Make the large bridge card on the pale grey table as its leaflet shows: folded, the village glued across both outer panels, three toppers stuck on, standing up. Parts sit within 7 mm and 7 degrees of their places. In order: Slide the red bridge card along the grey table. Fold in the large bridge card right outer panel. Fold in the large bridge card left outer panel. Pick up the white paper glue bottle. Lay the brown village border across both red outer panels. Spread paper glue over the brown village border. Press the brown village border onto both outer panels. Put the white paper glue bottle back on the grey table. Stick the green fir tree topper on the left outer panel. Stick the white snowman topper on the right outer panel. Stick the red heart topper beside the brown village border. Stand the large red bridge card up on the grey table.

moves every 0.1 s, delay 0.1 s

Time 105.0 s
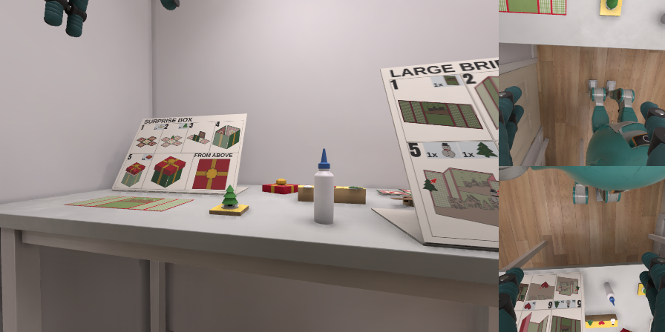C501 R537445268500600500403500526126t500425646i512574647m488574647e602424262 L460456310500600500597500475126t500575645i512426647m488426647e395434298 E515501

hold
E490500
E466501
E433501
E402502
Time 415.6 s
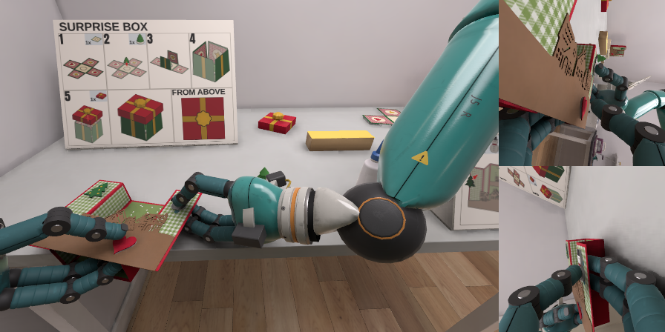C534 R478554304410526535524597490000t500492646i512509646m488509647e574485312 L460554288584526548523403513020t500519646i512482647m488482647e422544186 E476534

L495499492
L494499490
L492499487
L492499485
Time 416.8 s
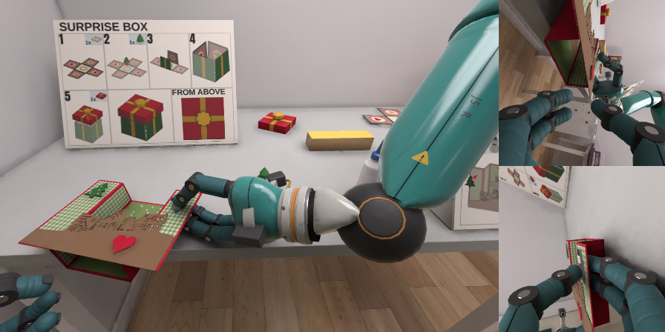C534 R478554304410526535524597490000t500492646i512509646m488509647e574485312 L451553272576525560520403515020t500519646i512482647m488482647e423543166 E476534

L493498491501492499500
L494499492500492499500
L496500494500494499500
L498499497501496499500
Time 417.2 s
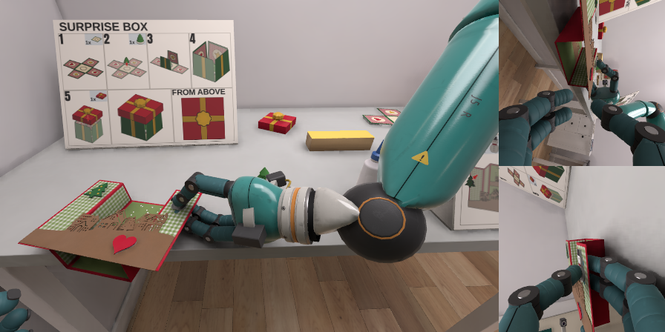C534 R478554304410526535524597490000t500492646i512509646m488509647e574485312 L448552268568523570516403517020t500519646i512482647m488482647e429543155 E476534

L499500499
hold
hold
hold
R500499500501500501500i500495498
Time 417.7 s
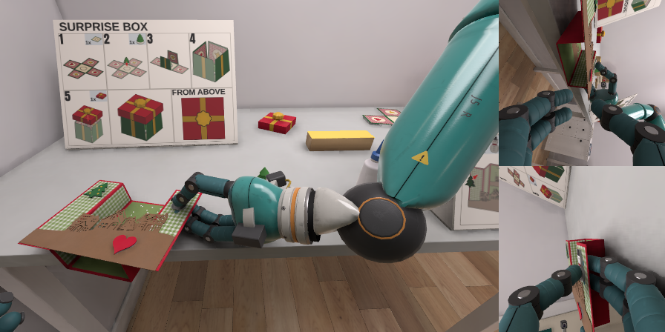C534 R478554304410526535524597490000t500492646i512509646m488509647e574485312 L448552267567522571516403516020t500519646i512482647m488482647e430543155 E476534

R500497501501500502500t500506498
R500495501501500504500
R500494501501500506500
R500493502501500507500e501503499
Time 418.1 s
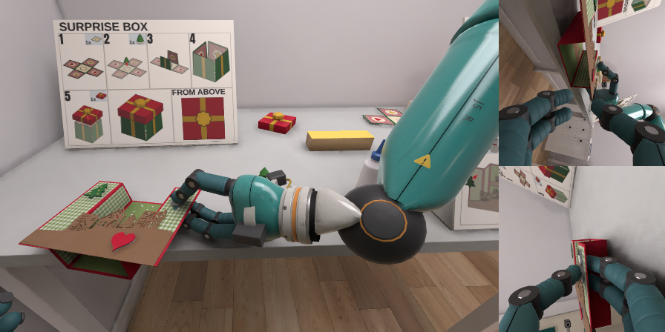C534 R478552304409520536518598492000t500492646i512509646m488509647e575486311 L448552267567522571516403516020t500519646i512482647m488482647e430543155 E476534

R499492503501500507500
R497491504501500507500
R496492505501500507500
R496492506501500507500
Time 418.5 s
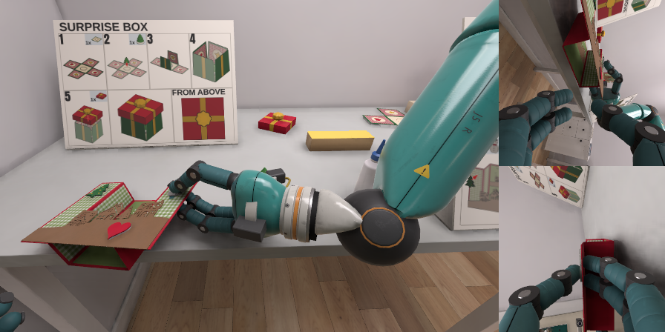C534 R477548306407511536509599493000t500492646i512509646m488508646e575487311 L448552267567522571516403516020t500519646i512482647m488482647e430543155 E476534

R497493505501500506500
R498496502501500504500
R500499501
hold
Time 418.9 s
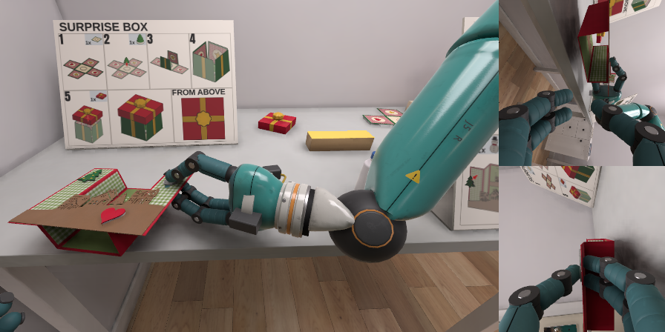C534 R476546308407504536502600495000t500492646i512509646m488508646e576489310 L448552267567522571516403516020t500519646i512482647m488482647e430543155 E476534

hold
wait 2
R498497502503500499500t500508496i500495498m500494498
R497495504507501499500t500510495i500493497m500493498
R496494505508501499500
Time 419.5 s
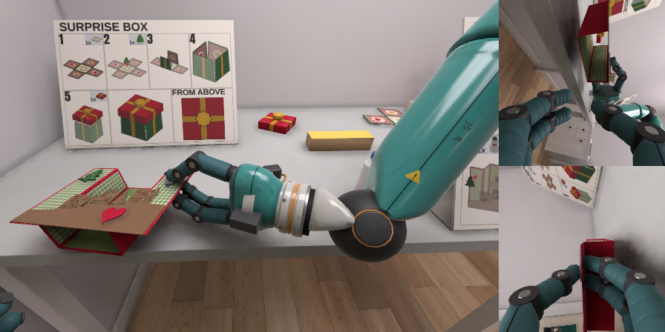C534 R476545308407504536503600496000t500492646i512508646m488508646e575488310 L448552267567522571516403516020t500519646i512482647m488482647e430543155 E476534

R496495505508501498500m500492497
R496494505508501498500
R496494505508500498500
R496494506508500499500
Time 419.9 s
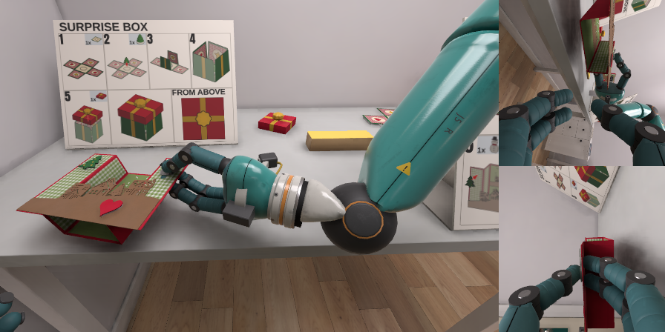C534 R474543310407502538505600508000t500492646i512508646m488508647e574487311 L448552267567522571516403516020t500519646i512482647m488482647e430543155 E476534

R496495506509501499500
R496496505508501498500
R496496505508501498500
R496497505507501499500
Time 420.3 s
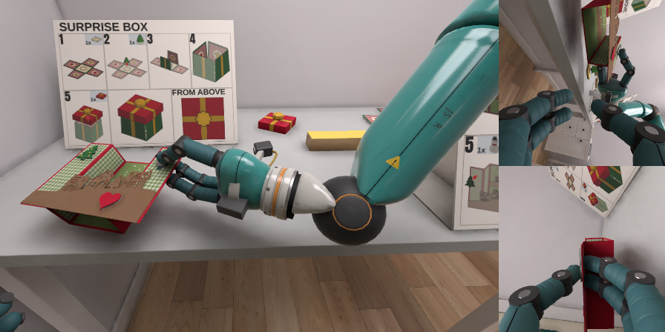C534 R472541313408499538508598521000t500492646i512508646m488508647e573486311 L448552267567522571516403516020t500519646i512482647m488482647e430543155 E476534

R496498504506501499500e493498501
R497498502505500499500
R498499501504500499500
hold
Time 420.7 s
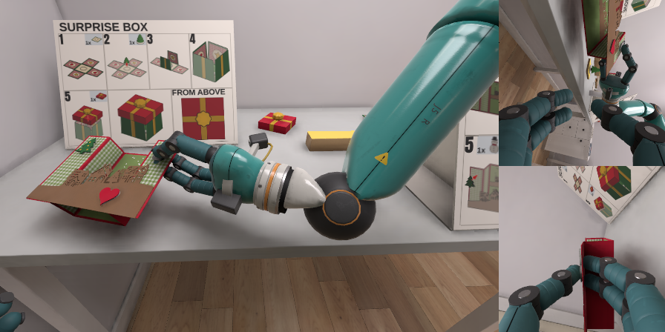C534 R471539314408497539510595530000t500492646i512508646m488508647e570486312 L448552267567522571516403516020t500519646i512482647m488482647e430543155 E476534

R500500501
hold
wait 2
R500500500501500500500
R500499500503501499500
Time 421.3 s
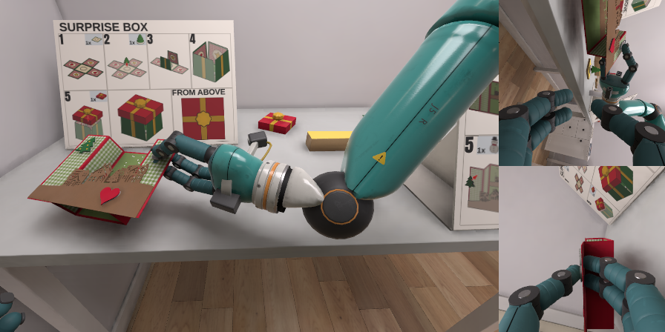C534 R471539315408497539510594532000t500492646i512508646m488508647e570486312 L448552267567522571516403516020t500519646i512482647m488482647e430543155 E476534

R500498499506501499500
R500497499508501498500
R501497500509501498500
R500496500510501498500
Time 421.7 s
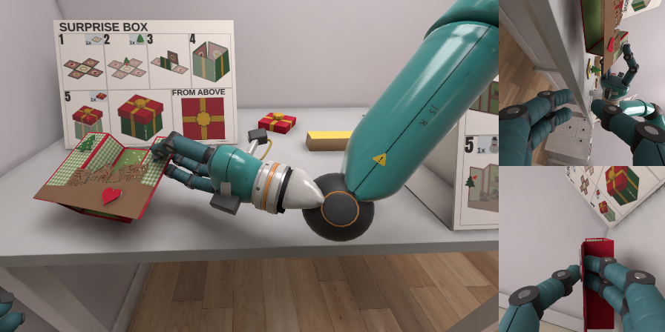C534 R471538314409495540513590542000t500492646i512508646m488508647e570485312 L448552267567522571516403516020t500519646i512482647m488482647e430543155 E476534

R500496500511501497500
R500496500511501497500
R500496500510501497500
R499497500510502498500
